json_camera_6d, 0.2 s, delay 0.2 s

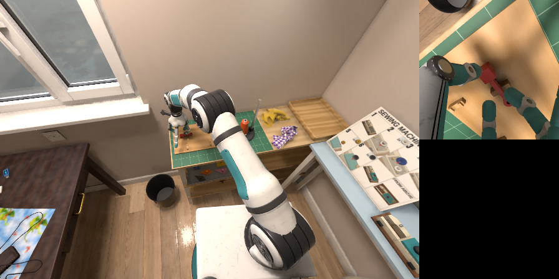R -173 -49 999, 0 59 81, 98 -17 12, 39, tips 0 -28 147, 113 -37 129, 16 22 146, -17 23 146, -113 -37 129. Camera 838, 0 -60 -80
{"arm": {"position": [-0.173, -0.049, 0.999], "rotation": [-0.207, -0.788, 0.580, 0.978, -0.169, 0.121], "gripper": 0.039, "thumb": [0.000, -0.028, 0.147], "index": [0.113, -0.037, 0.129], "middle": [0.016, 0.022, 0.146], "ring": [-0.017, 0.023, 0.146], "little": [-0.113, -0.037, 0.129]}}

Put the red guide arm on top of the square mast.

{"arm": {"position": [-0.174, -0.030, 1.020], "rotation": [-0.207, -0.787, 0.580, 0.978, -0.169, 0.121], "gripper": 0.039, "thumb": [0.000, -0.028, 0.146], "index": [0.112, -0.037, 0.129], "middle": [0.016, 0.021, 0.146], "ring": [-0.016, 0.022, 0.146], "little": [-0.113, -0.037, 0.129]}}
